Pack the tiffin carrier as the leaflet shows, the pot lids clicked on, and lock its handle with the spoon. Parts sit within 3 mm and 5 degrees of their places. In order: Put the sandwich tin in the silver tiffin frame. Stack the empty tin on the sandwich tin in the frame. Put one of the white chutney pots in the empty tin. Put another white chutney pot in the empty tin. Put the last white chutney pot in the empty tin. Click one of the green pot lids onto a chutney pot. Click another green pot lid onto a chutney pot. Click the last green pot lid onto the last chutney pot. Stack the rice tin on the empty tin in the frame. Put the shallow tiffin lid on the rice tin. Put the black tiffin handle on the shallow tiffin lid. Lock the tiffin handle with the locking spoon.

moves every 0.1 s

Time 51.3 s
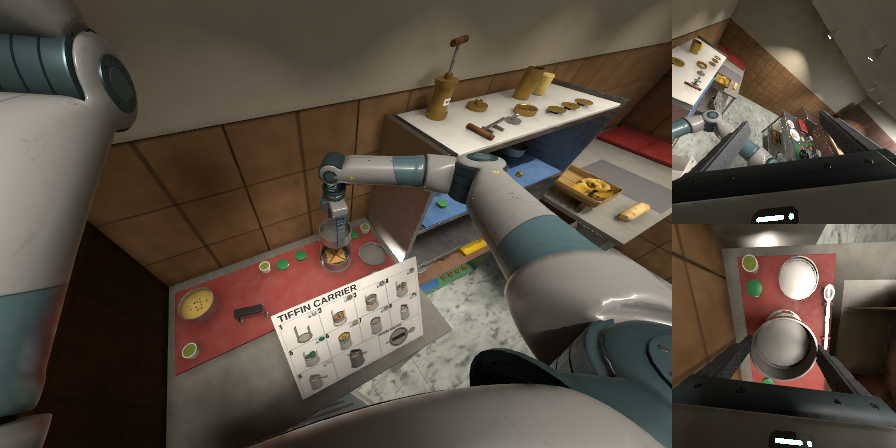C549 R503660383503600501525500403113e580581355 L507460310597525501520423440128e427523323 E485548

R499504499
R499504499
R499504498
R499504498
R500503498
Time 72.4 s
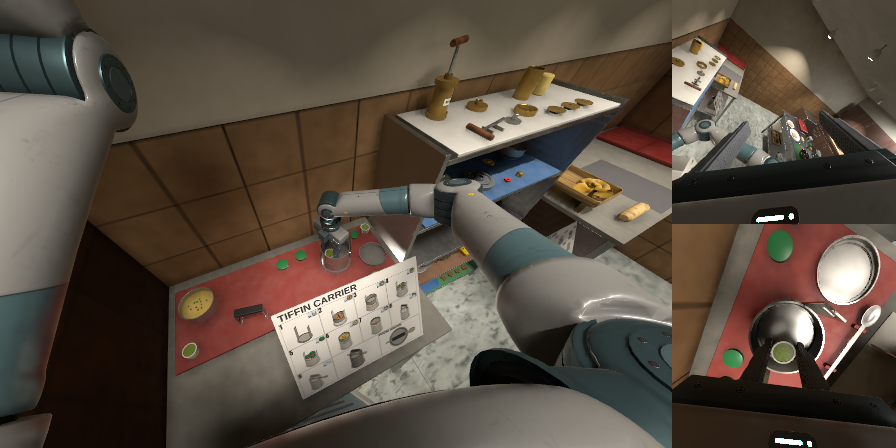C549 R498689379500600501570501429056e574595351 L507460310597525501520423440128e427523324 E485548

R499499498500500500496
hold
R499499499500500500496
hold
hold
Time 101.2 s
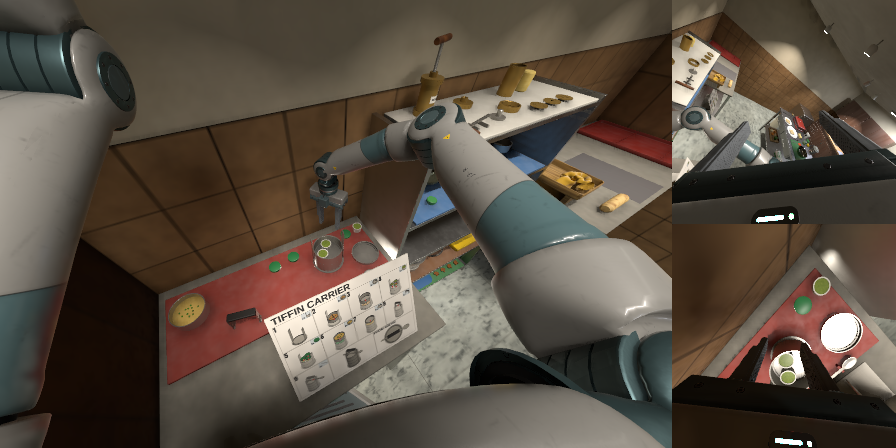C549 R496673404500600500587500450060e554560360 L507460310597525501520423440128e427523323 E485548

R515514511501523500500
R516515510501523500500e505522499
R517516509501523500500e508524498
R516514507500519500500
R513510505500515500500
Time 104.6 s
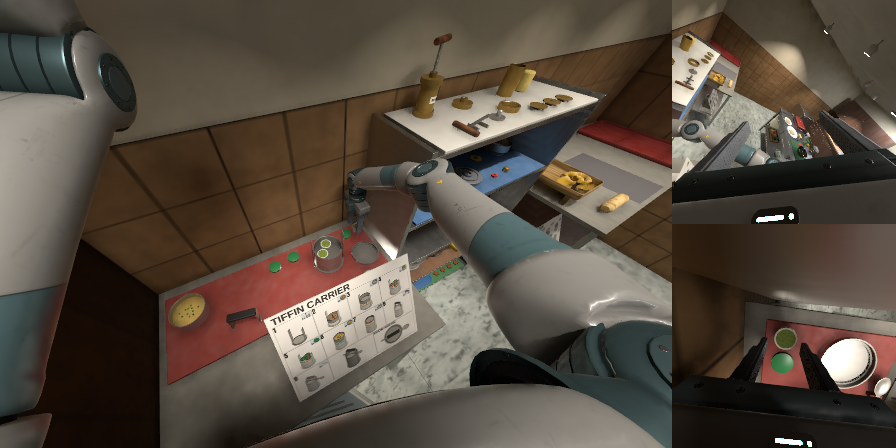C549 R523697421500600500546500411060e558586356 L507460310597525501520423440128e427523323 E485548

R501500498
R503502499
R504506499
R505508500
R505508500
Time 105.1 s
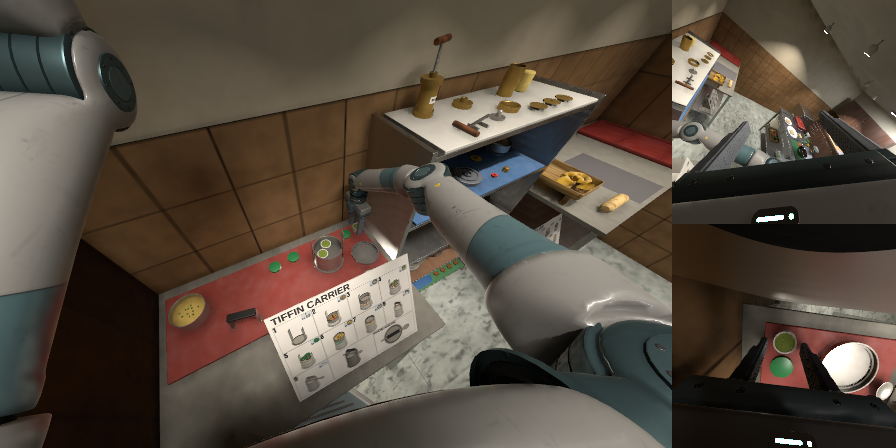C549 R525700422500600500546500411060e557588355 L507460310597525501520423440128e427523323 E485548

R504505500
hold
R501500498
hold
hold
hold
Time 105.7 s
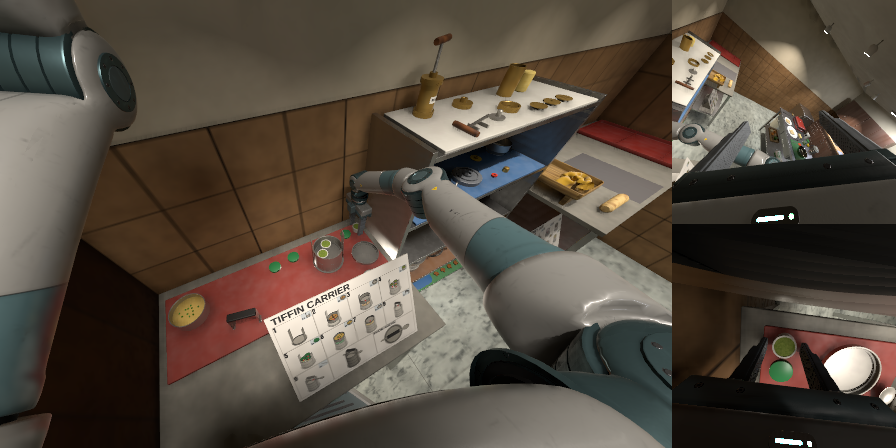C549 R526701422500600500546500411060e556590354 L507460310597525501520423440128e427523323 E485548

R500498498501500500496
hold
R500498498500500500496
hold
R500498497500500499496
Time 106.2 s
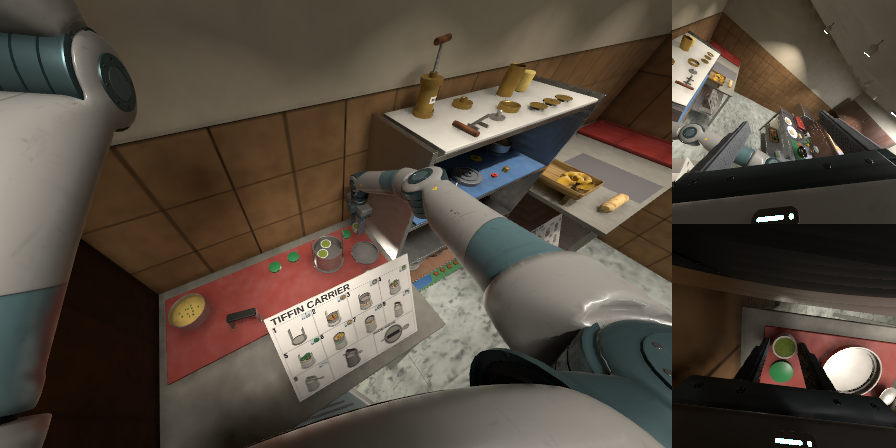C549 R526701423500600500546500411053e556590354 L507460310597525501520423440128e427523323 E485548

hold
R500497497501500500496
hold
R500498498500500500496
R500498498
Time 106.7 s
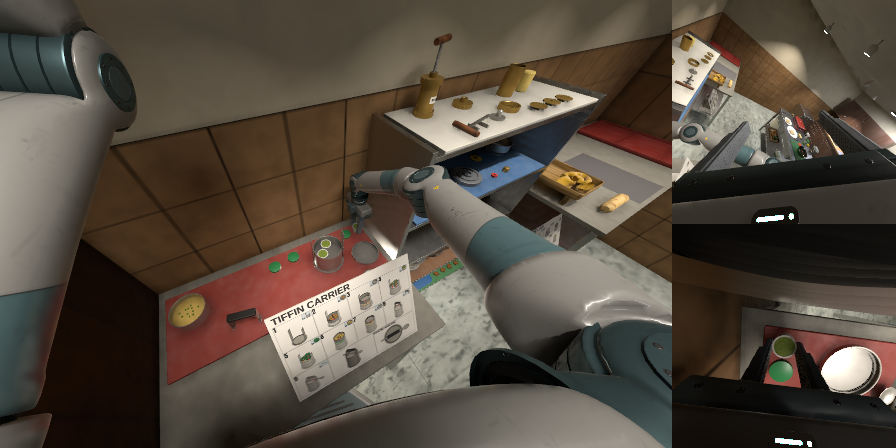C549 R526701422500600501546501411041e557590354 L507460310597525501520423440128e427523323 E485548

R499498497500500500496
hold
hold
hold
R501498498
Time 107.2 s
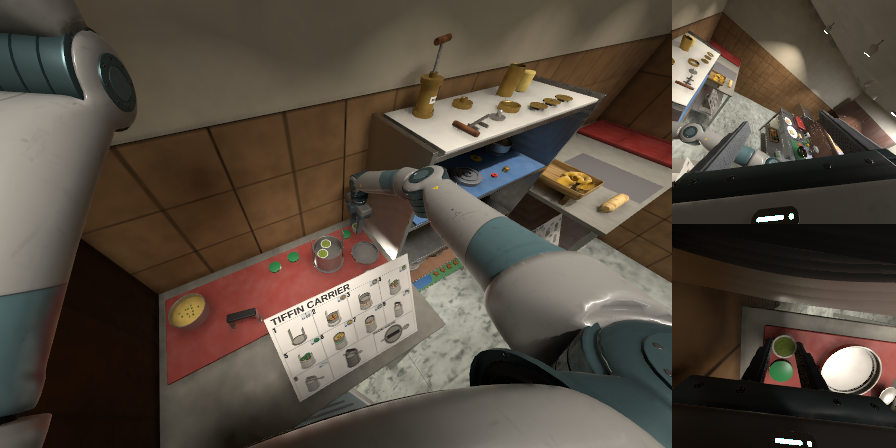C549 R525701422500600501546501411041e557590354 L507460310597525501520423440128e427523323 E485548

hold
hold
hold
R498489497
R495481495
R486476492
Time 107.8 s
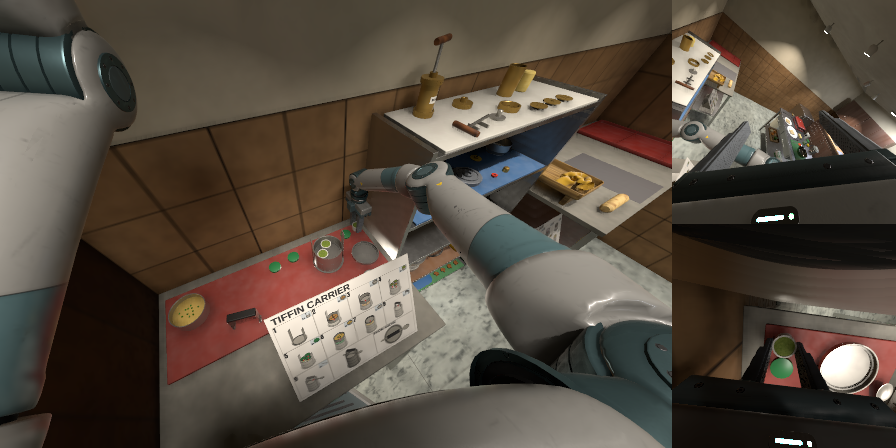C549 R525698422500600501546501411041e559587355 L507460310597525501520423440128e427523323 E485548

R475477486
R466479480
R462480477
R463476477499501500500e486478505
R465470479500502500500e487476506
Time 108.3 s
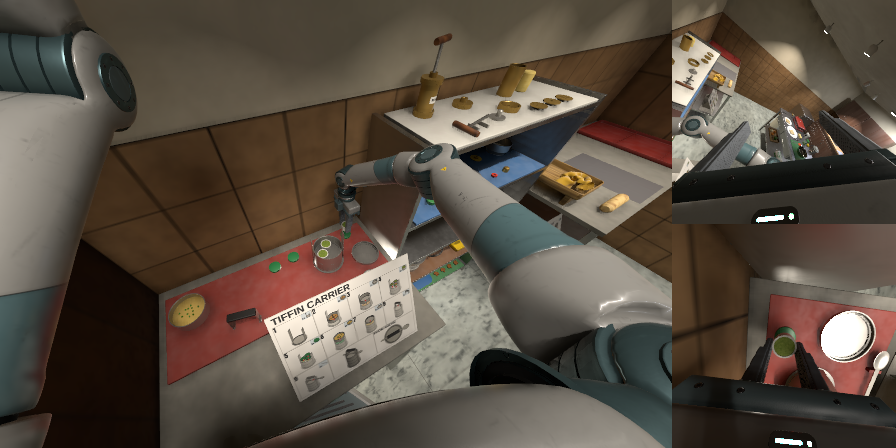C549 R511689415500600501545501411041e559578357 L507460310597525501520423440128e427523323 E485548

R468464480500502500500e490471505
R470463479500503500500
R470464477499505500500
R470468473499509500500
R472473468499512500500
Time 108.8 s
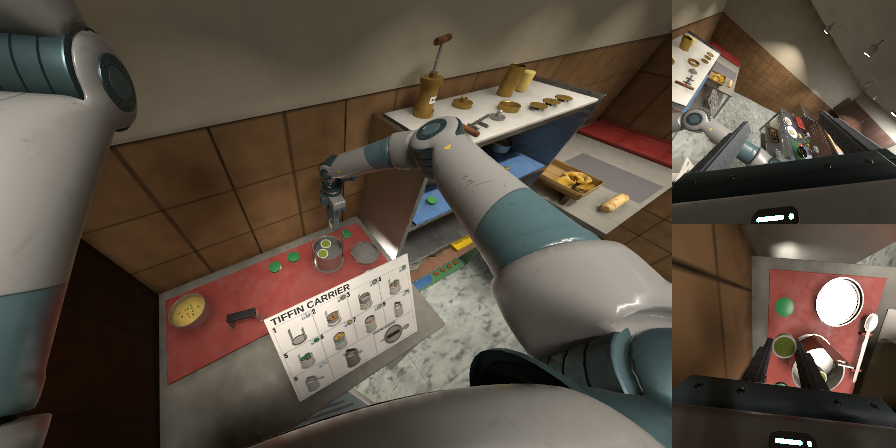C549 R499676407500600501540501408041e556565359 L507460310597525501520423440128e427523323 E485548

R477478465500515500500
R487486465500519500500e501486501
R497493467499521500500e510495500
R506498469499523500500e515498500
R510501469499524500500e515498500
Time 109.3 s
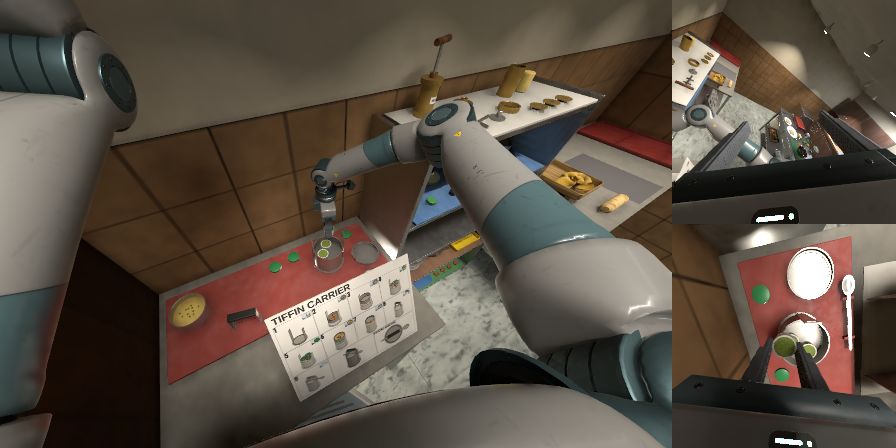C549 R495671393501600500511500401041e558558360 L507460310597525501520423440128e428523323 E485548

R511504468500524500500e515500500
R512505469500523500500e520506499
R511506473500520500500e518510499
R509506480500515500500
R505505487499509500500
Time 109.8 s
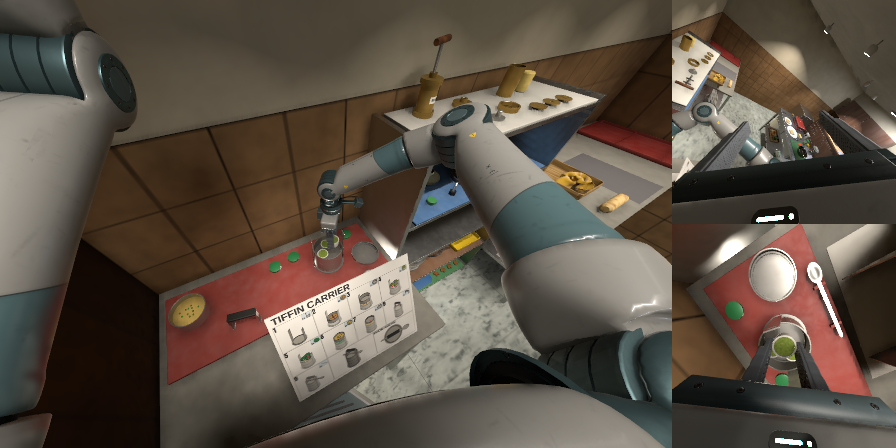C549 R499674383501600501483501401041e566558359 L507460310597525501520423440128e427523323 E485548

hold
R501500497
hold
hold
hold
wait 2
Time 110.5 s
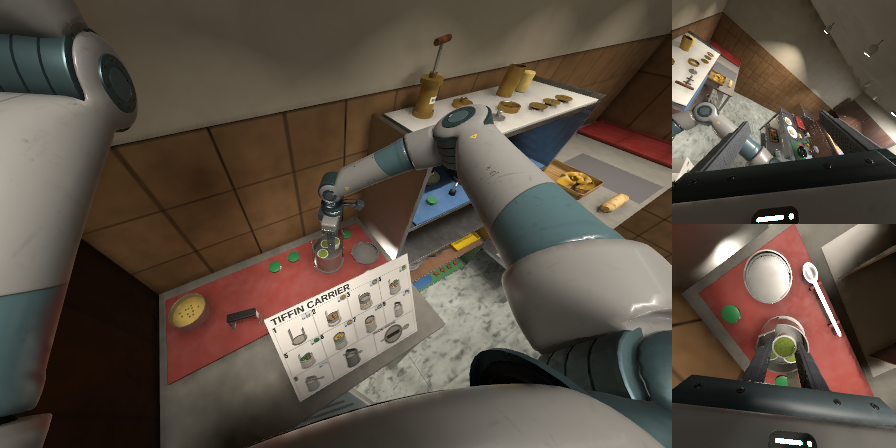C549 R500675381501600500480500402041e567559359 L507460310597525501520423440128e427523323 E485548

R500499500
hold
hold
hold
R500503499501500500500
R500507498
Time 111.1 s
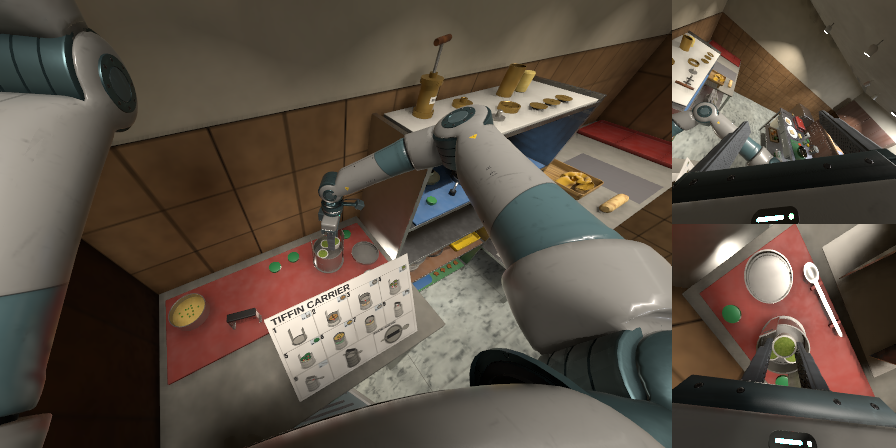C549 R500675382501600500480500402041e567559359 L507460310597525501520423440128e427523323 E485548

R501512498
R501514498
R501516499
R501517499
R501514499
